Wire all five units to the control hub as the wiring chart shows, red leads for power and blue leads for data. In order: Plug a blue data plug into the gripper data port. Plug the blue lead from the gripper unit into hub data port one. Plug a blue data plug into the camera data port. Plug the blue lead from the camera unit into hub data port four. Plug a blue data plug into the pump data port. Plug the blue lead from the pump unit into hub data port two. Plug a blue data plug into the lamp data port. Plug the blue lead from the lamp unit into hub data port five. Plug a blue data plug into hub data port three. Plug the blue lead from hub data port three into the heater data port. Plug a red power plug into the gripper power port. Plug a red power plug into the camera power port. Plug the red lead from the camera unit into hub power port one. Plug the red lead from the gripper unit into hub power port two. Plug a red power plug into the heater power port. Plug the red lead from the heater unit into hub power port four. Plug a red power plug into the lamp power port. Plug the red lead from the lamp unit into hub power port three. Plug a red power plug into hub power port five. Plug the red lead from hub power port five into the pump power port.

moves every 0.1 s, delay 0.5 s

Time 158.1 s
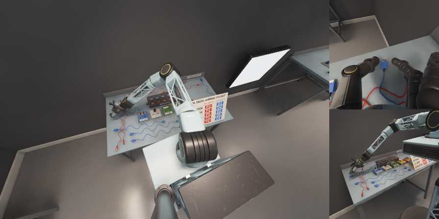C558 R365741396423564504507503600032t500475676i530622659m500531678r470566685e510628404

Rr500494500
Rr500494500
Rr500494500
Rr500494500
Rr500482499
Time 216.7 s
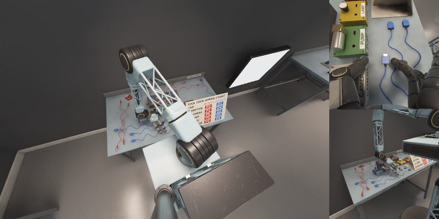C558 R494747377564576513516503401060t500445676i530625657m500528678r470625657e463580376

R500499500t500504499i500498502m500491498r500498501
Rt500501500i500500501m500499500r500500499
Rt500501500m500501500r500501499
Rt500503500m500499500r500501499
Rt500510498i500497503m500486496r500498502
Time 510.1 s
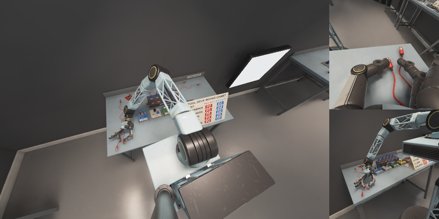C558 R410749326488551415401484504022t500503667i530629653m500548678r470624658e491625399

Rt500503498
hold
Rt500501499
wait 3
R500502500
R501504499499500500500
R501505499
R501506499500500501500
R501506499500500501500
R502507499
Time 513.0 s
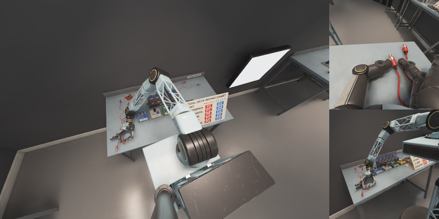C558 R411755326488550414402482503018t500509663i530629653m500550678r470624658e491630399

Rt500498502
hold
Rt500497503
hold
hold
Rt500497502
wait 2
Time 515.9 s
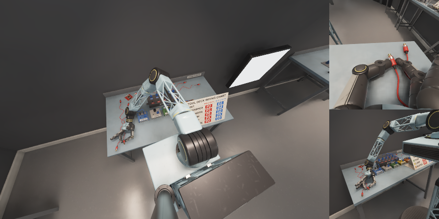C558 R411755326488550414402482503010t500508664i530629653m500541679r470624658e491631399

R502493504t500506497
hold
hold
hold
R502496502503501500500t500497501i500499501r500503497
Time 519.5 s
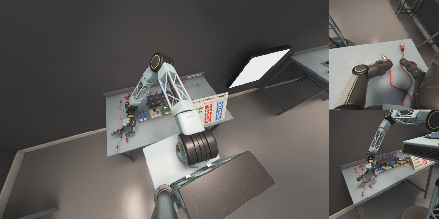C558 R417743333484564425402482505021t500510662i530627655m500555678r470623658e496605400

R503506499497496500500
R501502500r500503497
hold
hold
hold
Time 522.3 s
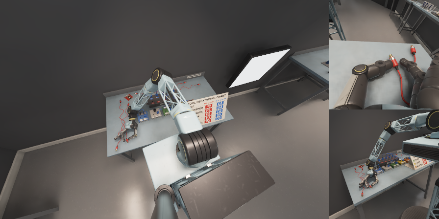C558 R419756329492548412403478497021t500511660i530626656m500555678r470625656e495632400

Rt500497505
Rt500496505
Rt500494506
Rt500493506
Rt500491506
Rt500490506
Rt500489505
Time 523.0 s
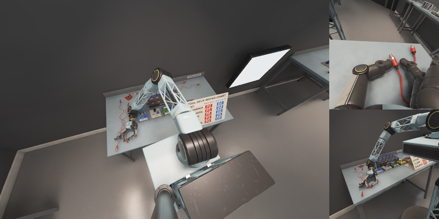C558 R419756329492548412403478497021t500510662i530626656m500555678r470625656e495632400

Rt500489504
hold
Rt500491503
Rt500492504m500492500
Rt500495504m500487501
Rt500506498m500489501
Rm500489501
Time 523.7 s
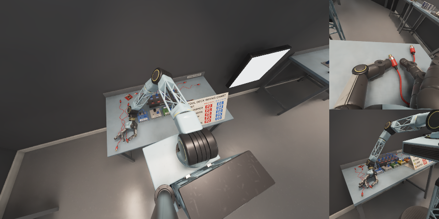C558 R418756329492547412403477497024t500507664i530626656m500555678r470625656e495632400

Rm500489501
Rt500503499m500489501
Rm500488500
Rm500487499
hold
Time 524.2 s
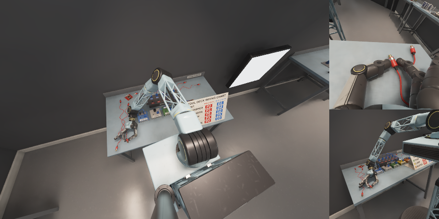C558 R419756329492547412403478497013t500508663i530626656m500544679r470625656e495632400

R501501499t500503498
hold
Rm500489498
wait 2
R500500499
R500499499
R500498499
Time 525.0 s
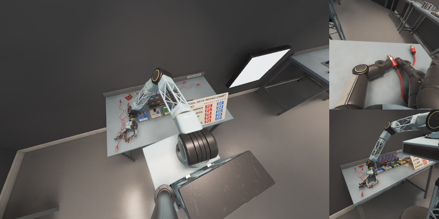C558 R419756329492547412403477497007t500510662i530626656m500540681r470625656e495632400

R500496500
R500495500
R500495500
R500496500
R500496500
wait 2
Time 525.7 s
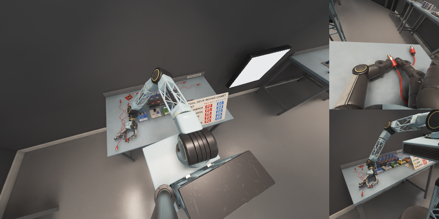C558 R419755329492548412403478497007t500510663i530626656m500540681r470625656e495631400

hold
hold
hold
R502495502503501500500
R503490505505502500500
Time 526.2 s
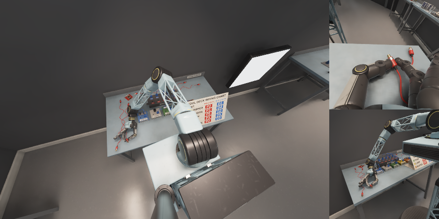C558 R419753329492548412403478497007t500510663i530626656m500540681r470625656e495630401

R504484507508504501500
R504481508510505501500
R505478510512505501500
R505478511513505501500
R506480512513506501500
R507483512513506500500
R507487513513506500500
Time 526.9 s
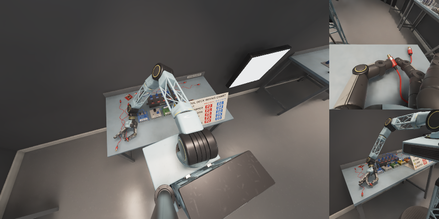C558 R420750330489553416403478498007t500510663i530626656m500540681r470625656e498622401

R507490513513506501500
R507492514513505501500
R508493514513505500500
R507495514513506500500
R507496514513506501500
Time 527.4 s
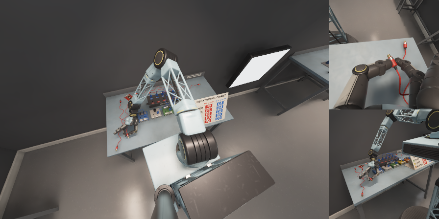C558 R422740337480571432403477503007t500510663i530626656m500540681r470625656e502597400

R508496514514506501500
R508495514514506500500
R507495514513505500500
R507496514513505500500
R508496515514506500500
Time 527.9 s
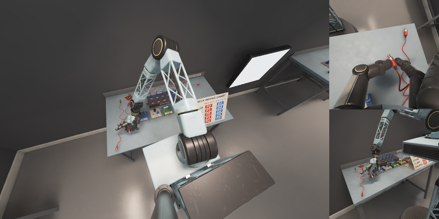C558 R426736345474584453404474508007t500510663i530626656m500539681r470625656e501578394

R507495514514506500500
R507495513514506501500
R507496514514506501500
R507496514514506500500
R507496514513506500500
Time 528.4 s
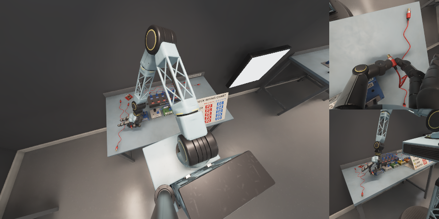C558 R430734353469592478405471512007t500510663i530626656m500539681r470625656e494564385

R507497513513506500500
R507498514514506500500
R507500514514506500500
R507503513514506500500
R508506514514506499500
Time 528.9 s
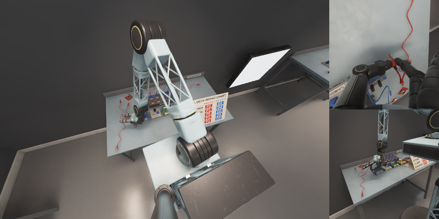C558 R433732361466594504407466515006t500510663i530626656m500539681r470625656e481554372

R508509514514506499500
R508512514514506500500e470528495
R509515513514506500500
R509515513514505500500
R507514510512505500500
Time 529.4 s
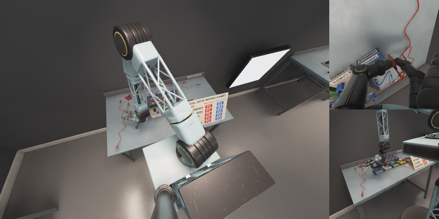C558 R438731370467590530409461517006t500510663i530626656m500539681r470625656e468554363

R505512508510504500500
R504510506508503500500
R503506503
hold
hold
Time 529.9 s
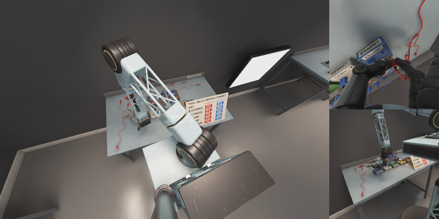C558 R442737378471580553411457516006t500510663i530626656m500539681r470625656e453568360

hold
hold
R500502500501501500500
R500504500503501500500
R499505500504501501500
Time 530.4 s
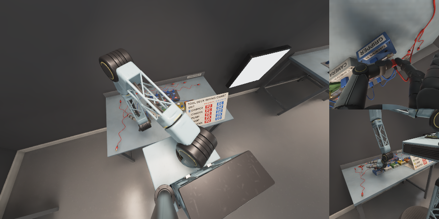C558 R444740381474573563412455516006t500510663i530626656m500539681r470625656e447577359

R500505500505501501500
R501505500
R500506500502500500500
R500505500
hold
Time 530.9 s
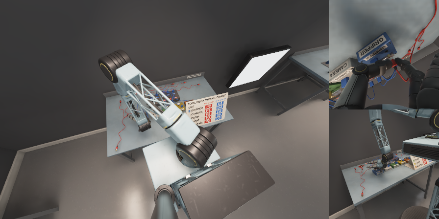C558 R444741381474572564412455515006t500510663i530626656m500539681r470625656e445579359

R500501500
R500501500
R500502500
R500502500
R500502500
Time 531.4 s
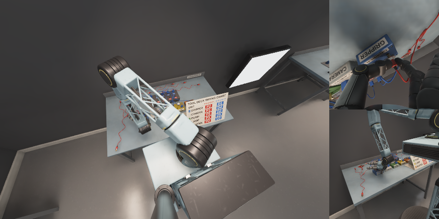C558 R444744381474569568413454514006t500510663i530626656m500539681r470625656e442585358

R500502500
R500502500
R500499500
hold
hold
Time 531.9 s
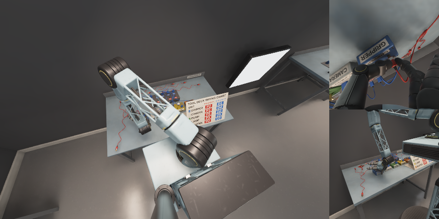C558 R444745381474569568413454514006t500510663i530626656m500539681r470625656e442586358

hold
hold
hold
hold
R500501500
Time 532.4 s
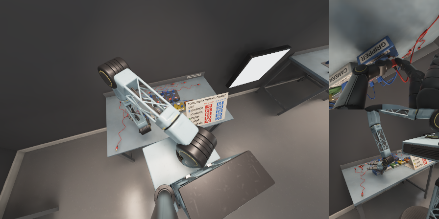C558 R444745381474569568413453514006t500510663i530626656m500539681r470625656e442586358

hold
R500502500
hold
R500502500
R500502500
hold
R500503501
hold
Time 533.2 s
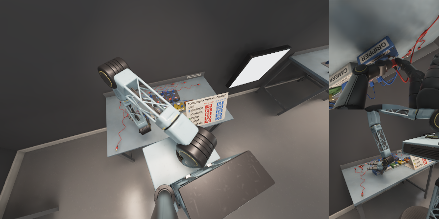C558 R444745381474568568413453514006t500510662i530626656m500539681r470625656e442586358

hold
R500499500
hold
R500500500
hold
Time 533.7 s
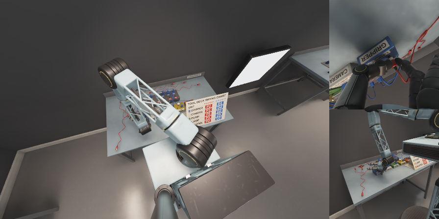C558 R444745381474568568413453514006t500510662i530626656m500539681r470625656e441587358

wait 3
R500501500
R500502500
hold
R500503501
hold
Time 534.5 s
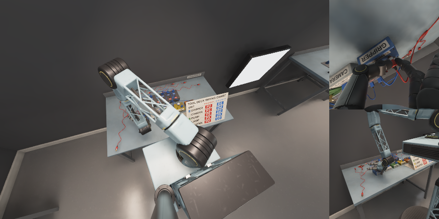C558 R444746381474569568413453514006t500510662i530626656m500539681r470625656e441587358

R500504501
hold
R500504500
hold
R499504501
R499504501
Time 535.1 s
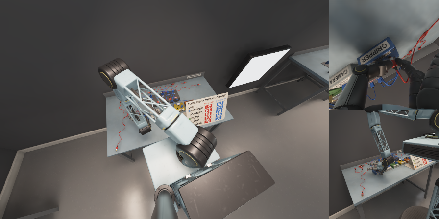C558 R444746381474568568413453514006t500510662i530626656m500540681r470625656e441588358

R500504501
R500504501
R500504501
hold
hold
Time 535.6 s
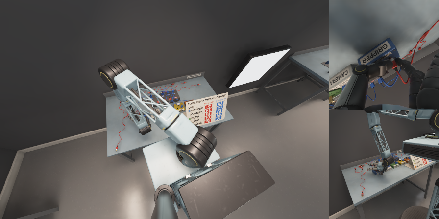C558 R444747381474568568413453514006t500511661i530626656m500540681r470625656e441589358

hold
R499501500
R499500500
R500500500
hold
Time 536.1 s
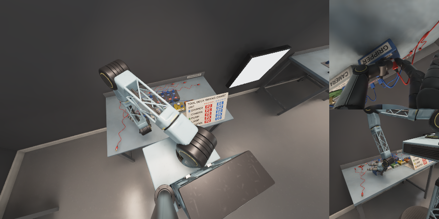C558 R444748381474568568413453514006t500511661i530626656m500540681r470625656e441589359

hold
Rt500499500m500510500
Rt500499500m500514500
Rt500500501m500515500
Rt500500501m500506500
Rt500501500m500497500
Rm500493500
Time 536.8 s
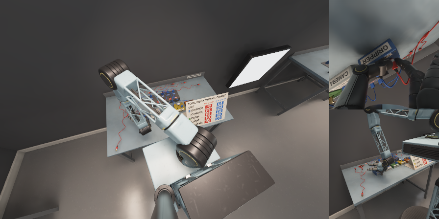C558 R444747381474568568413453514006t500510662i530626656m500540681r470625656e441589358

hold
hold
hold
Rm500499500
hold
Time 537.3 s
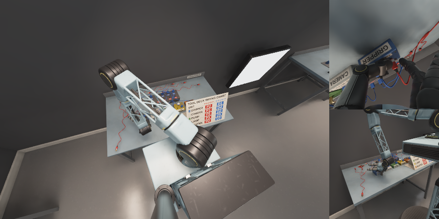C558 R444748381474568568413453514019t500510662i530626656m500552681r470625656e441589358

hold
R500498500
R500495500
R501490500
R501485501
R500485502
R500489502m500501499
R499494503
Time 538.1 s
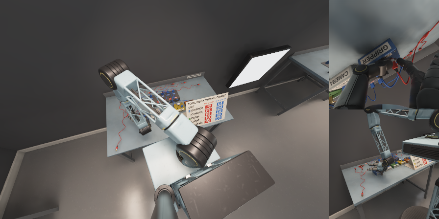C558 R444747381474569568413453514013t500510662i530626656m500546681r470625656e441589358

R497498504m500501499
R497500503m500501499
hold
Rt500499500
hold
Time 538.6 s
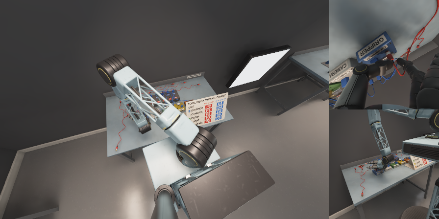C558 R444741381474569568413454514012t500511662i530626656m500546680r470625656e443582357

hold
Rm500487499
hold
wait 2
Rm500496499
Rm500494499
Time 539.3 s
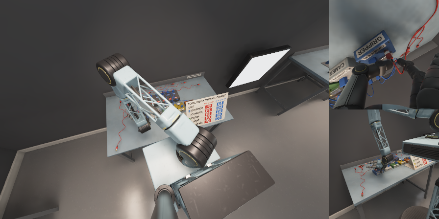C558 R443741382474569568413453514014t500510661i530626656m500547679r470625656e443581357

R500501501m500493499
Rm500491498
Rm500490498
Rm500489498
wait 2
R500500501
R501499500
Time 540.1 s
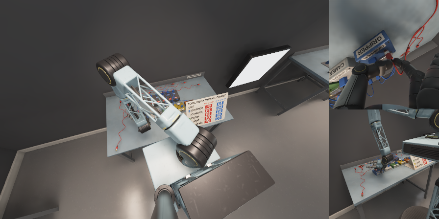C558 R443740382474568568413453514003t500510661i530626656m500536678r470625656e443581357

R502499500
R502499500
Rm500508501
Rm500512501
Rm500514501
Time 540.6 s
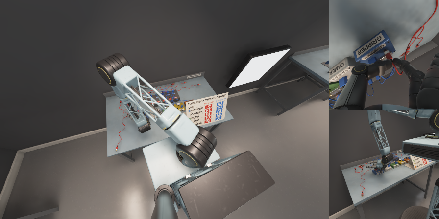C558 R443740382474569568413453514002t500509662i530626656m500534678r470625656e443581357

Rm500505500
Rm500497500
Rm500493500
hold
hold
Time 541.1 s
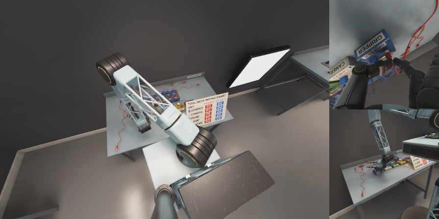C558 R444740382474569568413454514002t500510662i530626656m500535678r470625656e443580357

hold
hold
hold
R500501500
R500502500
